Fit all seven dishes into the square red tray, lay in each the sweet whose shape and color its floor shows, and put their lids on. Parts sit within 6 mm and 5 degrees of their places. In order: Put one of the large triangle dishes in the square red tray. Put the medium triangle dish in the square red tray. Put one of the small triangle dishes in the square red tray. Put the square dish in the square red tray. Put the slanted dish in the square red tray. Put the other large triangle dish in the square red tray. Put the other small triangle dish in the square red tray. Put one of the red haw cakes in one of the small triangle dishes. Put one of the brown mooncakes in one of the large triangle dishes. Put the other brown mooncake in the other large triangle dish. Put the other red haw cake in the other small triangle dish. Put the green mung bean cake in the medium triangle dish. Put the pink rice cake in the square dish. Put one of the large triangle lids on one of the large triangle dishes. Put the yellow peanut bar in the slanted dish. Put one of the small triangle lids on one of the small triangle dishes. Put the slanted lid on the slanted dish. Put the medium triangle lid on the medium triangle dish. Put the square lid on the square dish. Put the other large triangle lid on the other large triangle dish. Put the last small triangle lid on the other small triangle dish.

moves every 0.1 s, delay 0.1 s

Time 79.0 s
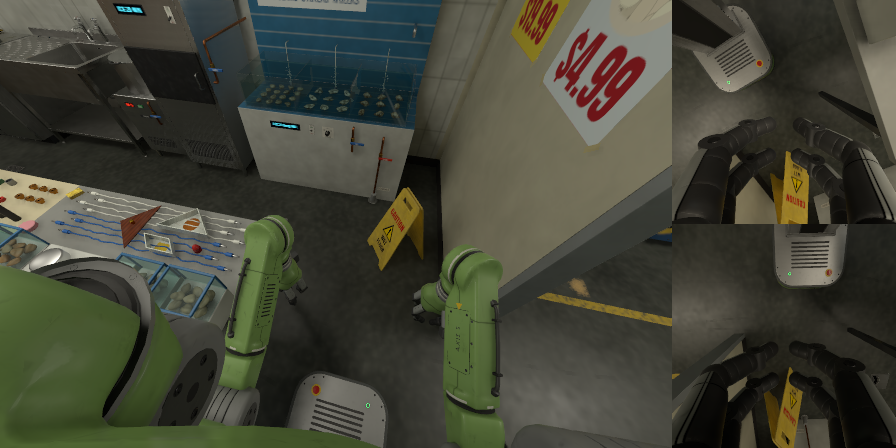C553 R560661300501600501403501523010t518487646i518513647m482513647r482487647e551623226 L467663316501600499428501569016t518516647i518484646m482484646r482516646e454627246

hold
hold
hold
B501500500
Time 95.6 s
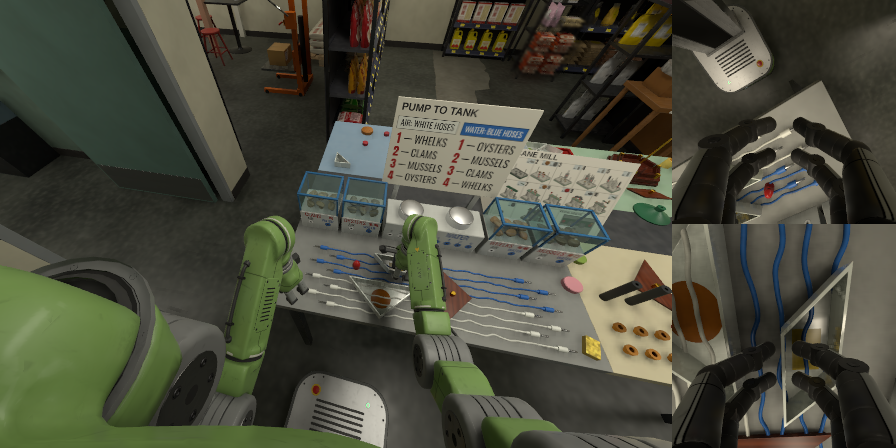C553 R560694345501600499519501598015t518485646i518516647m482515647r482484647e557639264 L469661313501600499428501569016t518516647i518484646m482484646r482516646e456626240

hold
Rt500505500i500494499m500494499r500506499
Rt500505500i500494499m500494499r500506499
Ri500494500m500494500r500506500
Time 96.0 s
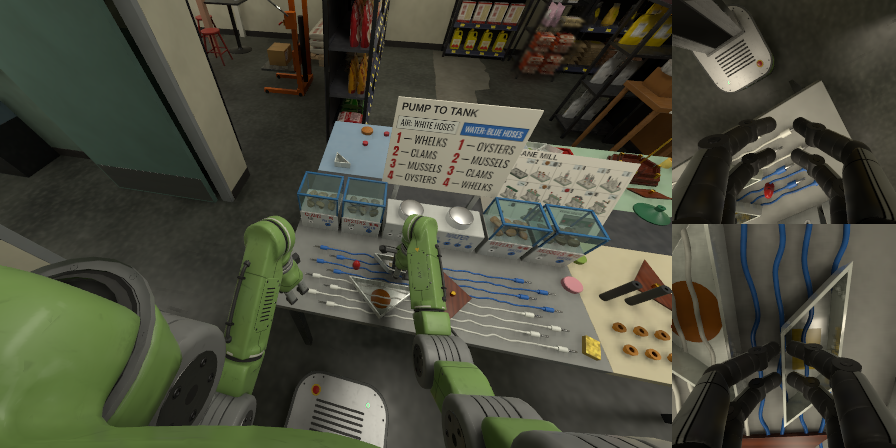C553 R560694345501600499519501598002t518491647i518509647m482509647r482491647e557639264 L469661313501600499428501569016t518516647i518484646m482484646r482516646e456626240

Rt500501500i500498500m500499500r500501500
Rt500511494i500483491m500483491r500517491
Rt500523486i500468478m500468478r500533478
Rt500531479i500459466m500459466r500542466
Rt500529480i500460468m500460468r500541468
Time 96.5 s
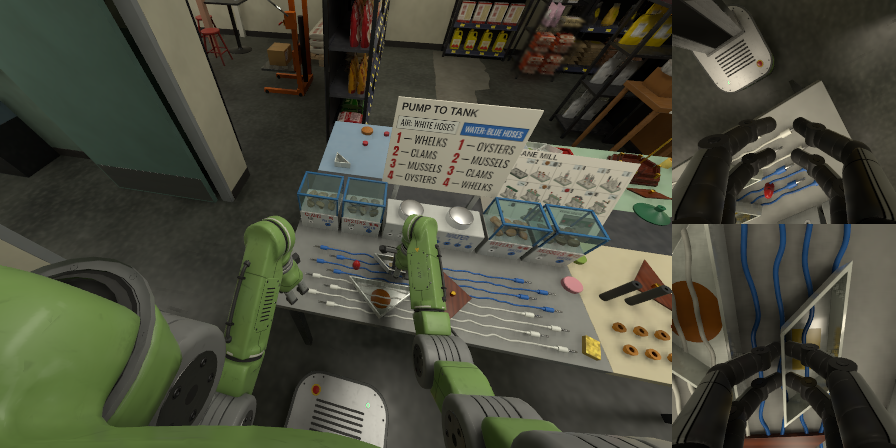C553 R560694345501600499519501598000t518493646i518506646m482506646r482493646e557639263 L469661313501600499428501569016t518516647i518484646m482484646r482516646e456626240

hold
R501497498t500528481
R501493498
R500487498
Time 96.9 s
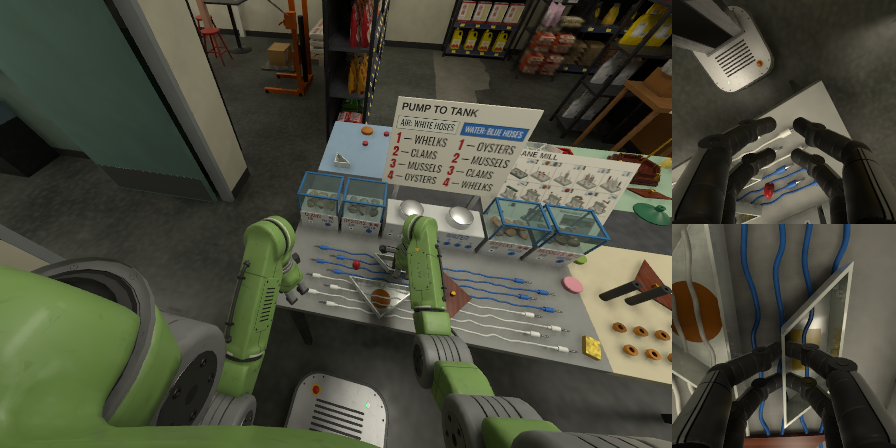C553 R560693345501600499519501598000t519494645i518506645m482506645r482493645e557639264 L469661313501600499428501569016t518516647i518484646m482484646r482516646e456626239

R500483498
R501481498
R501481498
R501481498
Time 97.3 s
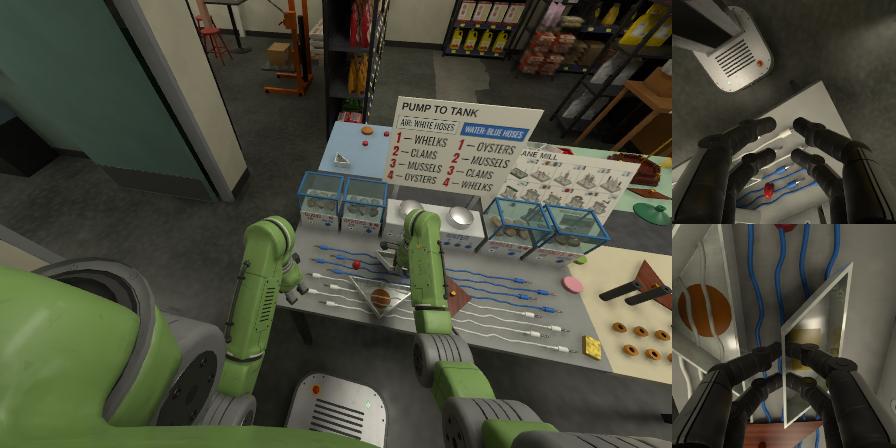C553 R560686345501600499519501598000t519494645i518506645m482506645r482493645e557638264 L469661313501600499428501569016t519516647i518484646m482484646r482516646e456626239

R500482498
R501486498
R501490498
hold
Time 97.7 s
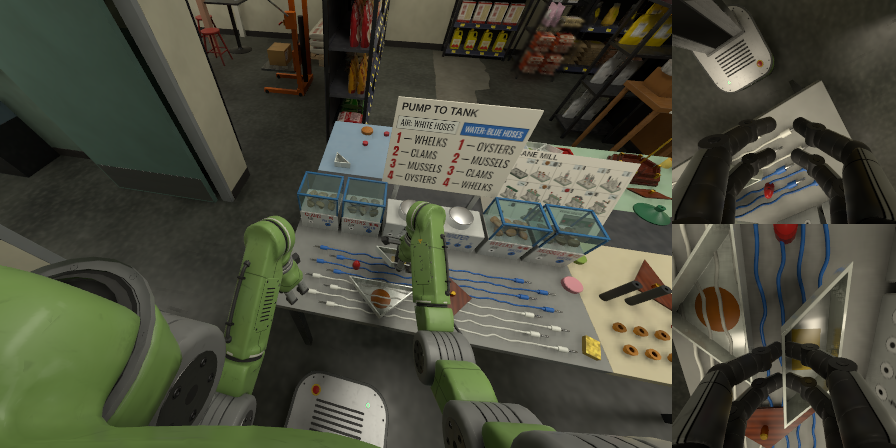C553 R560680344501600499519501598000t519494645i518506645m482506645r482493645e557636265 L469661313501600499428501569016t518516647i518484646m482484646r482516646e456626239

R501498499
hold
hold
R502499495500498500500 L505502499500501500500
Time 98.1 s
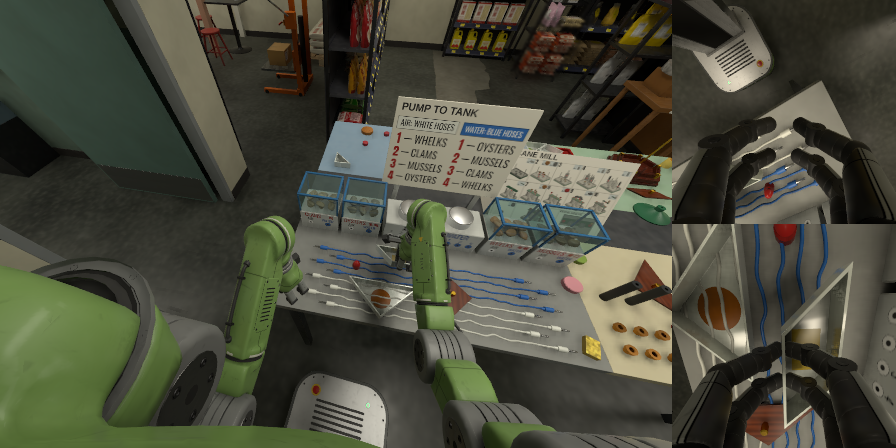C553 R560679345501600499519501598000t519494645i518506645m482506645r482493645e557636265 L469661313501600499428501569016t519516647i518484646m482484646r482516646e456626239

R503498492500495500500 L510503500500503500500
R505496489500491500500e499498506 L517505501500506500500e503501514
R507495486500488500500e499499506 L522508503500509500500e503501516
R508494483500484500500e500500505 L527509505501511500500e504501519
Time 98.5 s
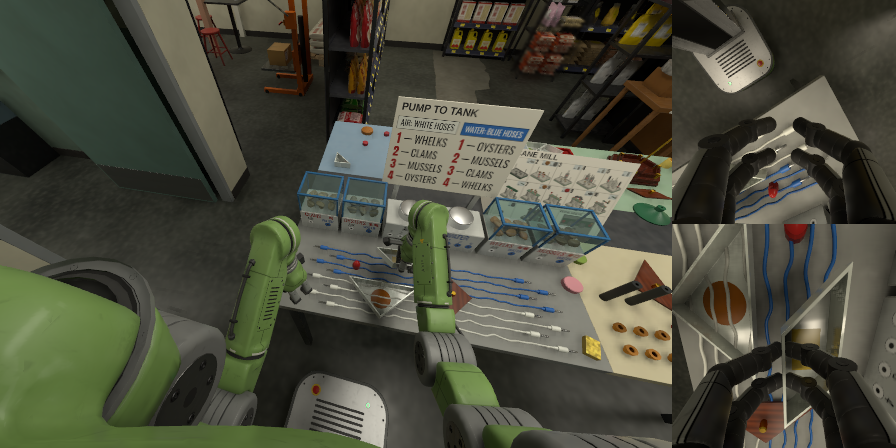C553 R561678342501600499509501600000t519494645i518506645m482506645r482493645e557637263 L474662314501600499433502574016t518516647i518484646m482484646r482516646e456626242

R509494481500482500500e500501504 L531510506501511500500e506501520
R510494480501481500500 L532510506500512500500
R510494480501481500500 L532510506500512499500
R509494480500481500500e500499501 L532510506501512499500e510503521
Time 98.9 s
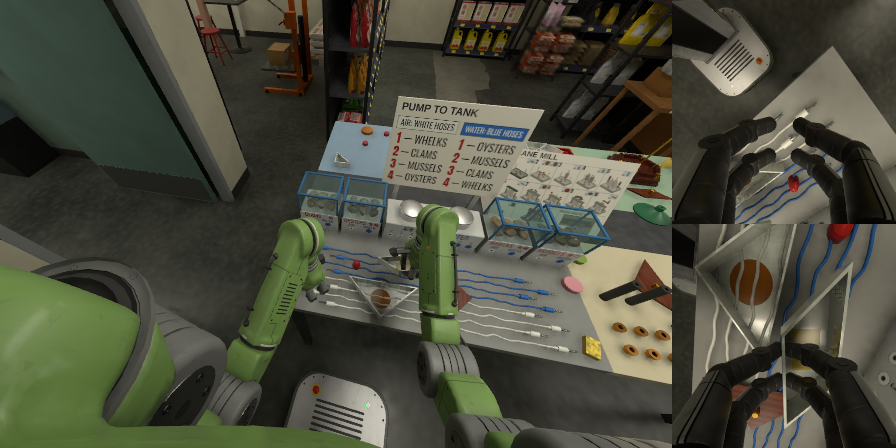C553 R564676335501600500483500599000t519494645i518506645m482506645r482493645e558639256 L486666317500600498446501584016t518516647i518484646m482484646r482516646e458626249

R509494481499482500500 L532510506501512499500
R509495481499482500500 L532511506500512500500
R510494480500481500500 L532510507500512500500
R510494480500481500500 L531510506501512499500
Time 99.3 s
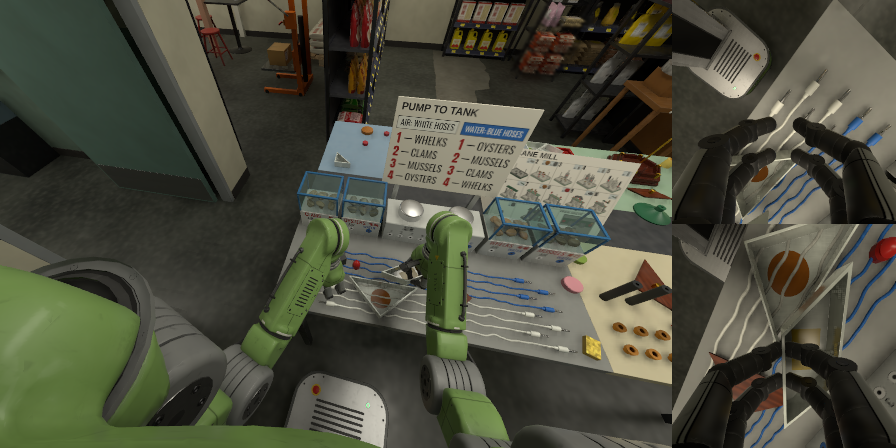C553 R566673329501600500461501592000t519494645i518506645m482506645r482493645e558639253 L498670321500600498459502591016t518516647i518484646m482484646r482516646e461626254

R510494480499482500500 L531510505501513499500
R509495481499482500500 L531510505501513499500
R509494481500481500500 L531510506500512499500
R509494481500481500500 L531510507500512499500
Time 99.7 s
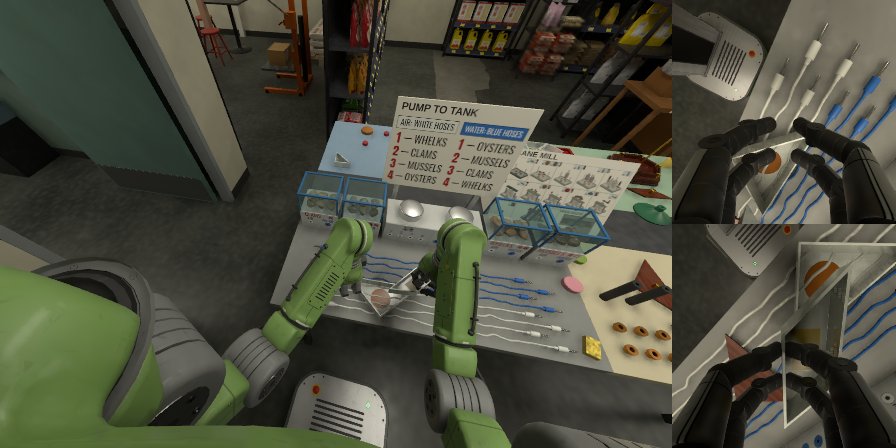C553 R570670321502600500435501576000t519494645i518506645m482506645r482493645e558636244 L512675324500600499479501598016t518516647i518484646m482484646r482516646e469628263

R510494481500482500500 L531510507501512499500
R509495481499482500500 L531510507501512500500
R509495480499481500500 L531511507501512500500
R509495480500481500500 L531511507500512499500
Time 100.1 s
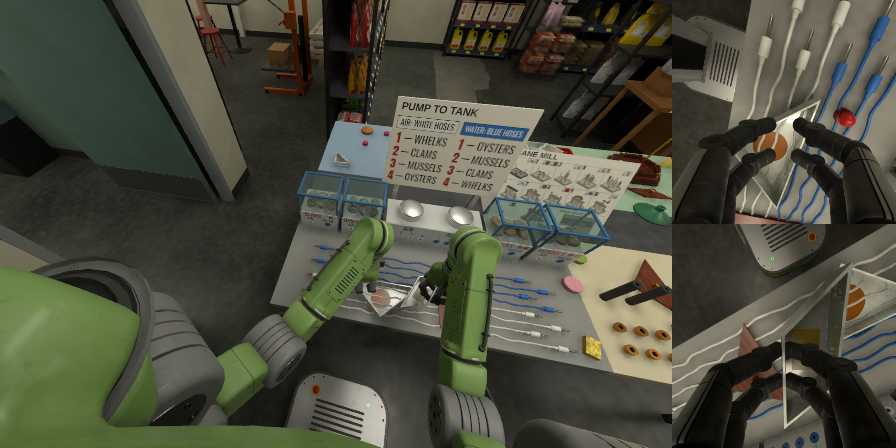C553 R572668314502600500419501558000t519494645i518506645m482506645r482493645e558634239 L523678327499600498494502600016t518516647i518484646m482484646r482516646e475628268

R509494481500482500500 L531510506500512499500
R509495483500484500500 L528509506501511499500
R508496485500485500500 L524508505501510499500
R506498488500489500500 L518506504501507499500
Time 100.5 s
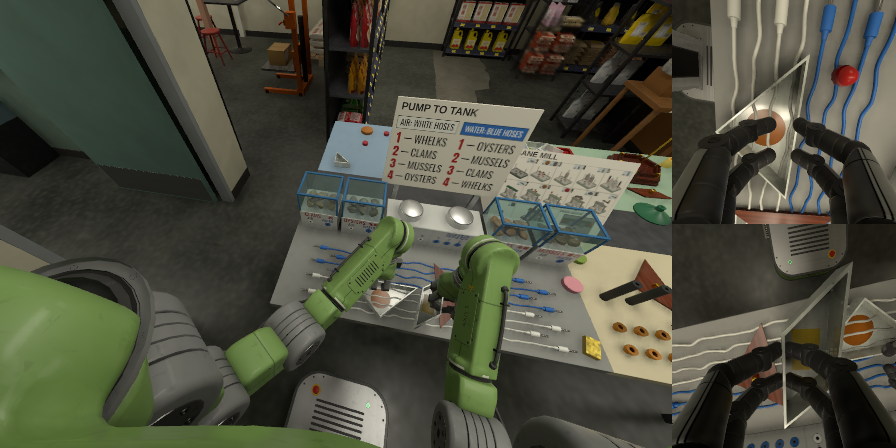C553 R575665306502600501405501532000t519494645i518506645m482506645r482493645e556630232 L537683331499600498513502599016t518516647i518484646m482484646r482516646e485627275

R504498492499493500500 L512504502501505499500
R502499495 L506503500
hold
L500500499500500500500
